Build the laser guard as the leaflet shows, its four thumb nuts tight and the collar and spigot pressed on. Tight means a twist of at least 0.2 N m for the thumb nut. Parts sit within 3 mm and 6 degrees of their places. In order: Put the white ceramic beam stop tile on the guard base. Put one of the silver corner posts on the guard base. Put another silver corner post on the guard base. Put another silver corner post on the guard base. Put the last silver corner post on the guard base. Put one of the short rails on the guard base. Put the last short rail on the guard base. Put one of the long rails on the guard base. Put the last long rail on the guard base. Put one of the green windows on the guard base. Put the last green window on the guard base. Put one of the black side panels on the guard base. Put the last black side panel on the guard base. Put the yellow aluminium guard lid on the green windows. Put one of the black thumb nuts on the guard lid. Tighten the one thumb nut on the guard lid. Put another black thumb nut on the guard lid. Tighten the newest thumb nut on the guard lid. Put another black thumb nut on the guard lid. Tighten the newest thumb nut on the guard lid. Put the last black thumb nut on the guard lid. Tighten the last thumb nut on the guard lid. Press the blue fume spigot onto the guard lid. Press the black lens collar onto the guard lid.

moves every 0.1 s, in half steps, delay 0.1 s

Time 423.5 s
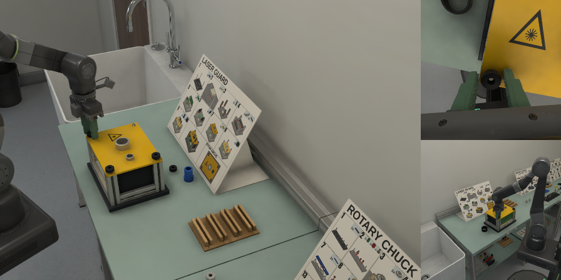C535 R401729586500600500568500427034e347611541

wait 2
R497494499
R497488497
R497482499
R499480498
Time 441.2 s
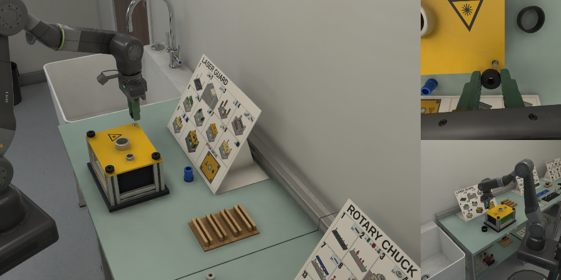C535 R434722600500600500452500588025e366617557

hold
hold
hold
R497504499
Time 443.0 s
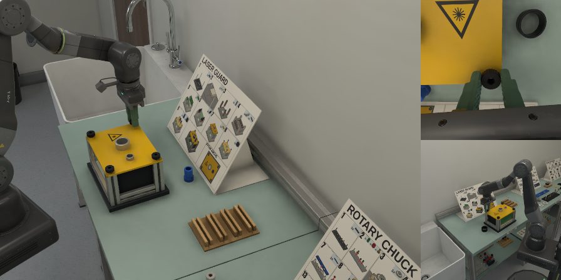C535 R433728601501600500451500587025e368617559

R496504499500526500500
R496506499500554500500
R496506499501576502500
R496506499501592502500
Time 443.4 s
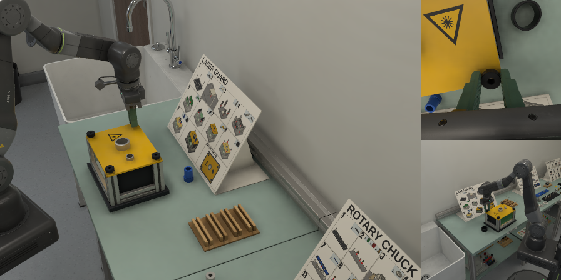C535 R433728601501600500469500595025e368617559

R496504499501602502500
R496504499501604502500
R495504497501602502500
R495504497500602500500
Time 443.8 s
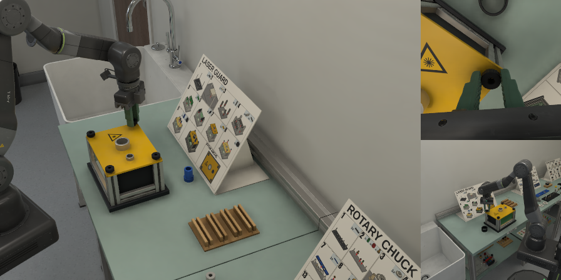C535 R433728601501600500548500588025e368617559

R495504497500602500500
R495506497501602502500
R495506497501604502500
R495506497501604502500
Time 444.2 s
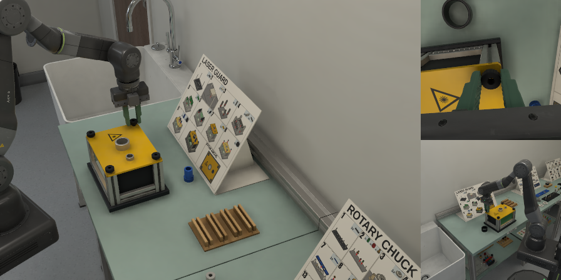C535 R433728601501600500592499540025e368617559

R495506497501602502500
R494506496501602502500
R492506496501604502500
R492504496499604503500
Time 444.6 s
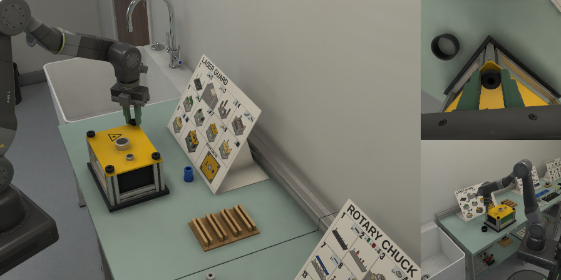C535 R433728601501600501590499457025e368617559

R493506498499602503500
R493506498501602502500
R493506498501602502500
R493504498501602502500
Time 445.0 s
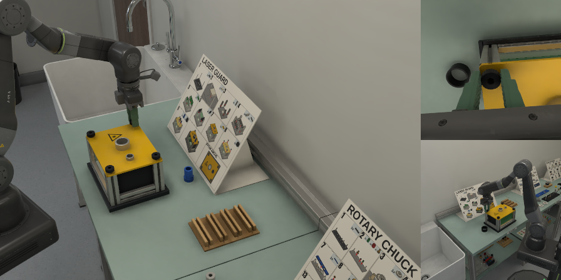C535 R433728601501600500544500410025e368617559

R493504498501604502500
R493504498501604502500
R494504500501602502500
R492504501501602502500
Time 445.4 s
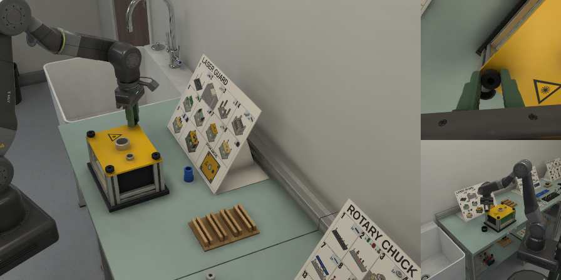C535 R433728601501600500461500408025e368617559

R492504501501602502500
R494504500503602501500
R494504500503604501500
R496504499501604502500
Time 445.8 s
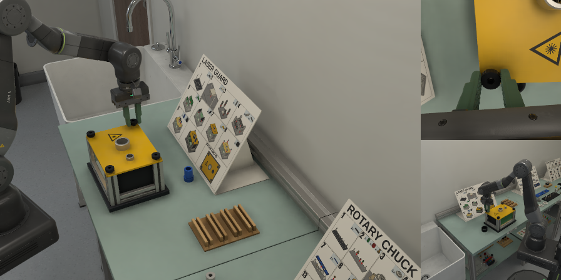C535 R433728601501600500408501460025e368617559

R496504499500602500500
R496504499500598500500
R494504500501582502500
R496504499501560502500
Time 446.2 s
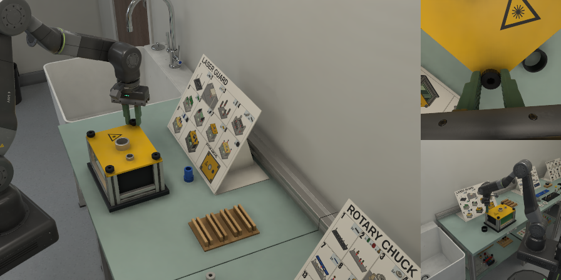C535 R433728601501600500405501532025e368618559

R496504499500532500500
R496504499500512500500
hold
hold
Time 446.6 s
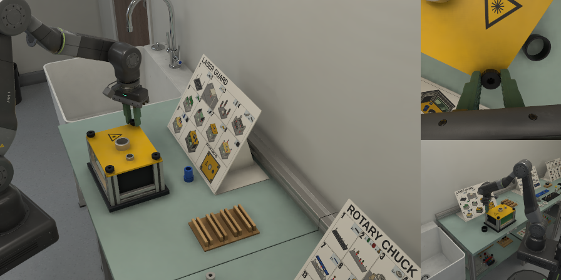C535 R433728601501600500414501551025e368618559

R496504499501500502514
R496504499501500502513
hold
hold
hold
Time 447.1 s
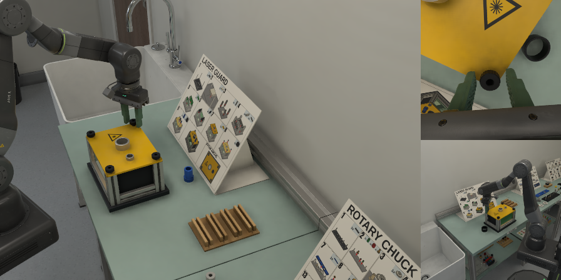C535 R432729601500600500414500551039e368618559

hold
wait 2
R497498499500474500500
R497498499500446500500
R499498498500422500500
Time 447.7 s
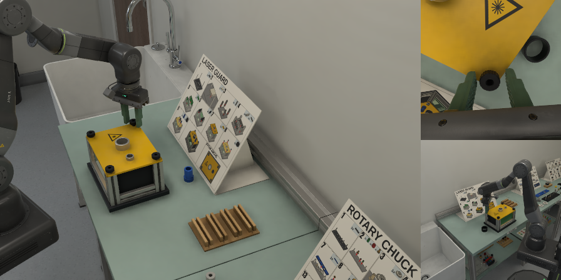C535 R432729601500600500410500544038e368618559

R499500498500408500500
R497500499500400500500
R497498499500398500500
R498498501502398499500
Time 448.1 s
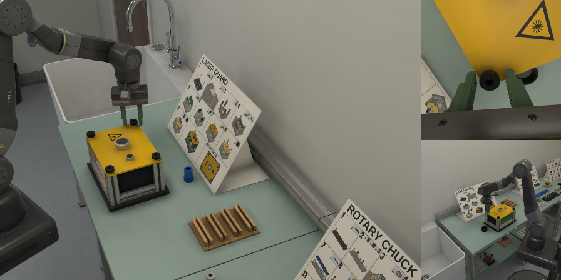C535 R432729601500600500402500480038e368618560

R500498500502398499500
R499498498500398500500
R497498499500398500500
R498498501500398500500
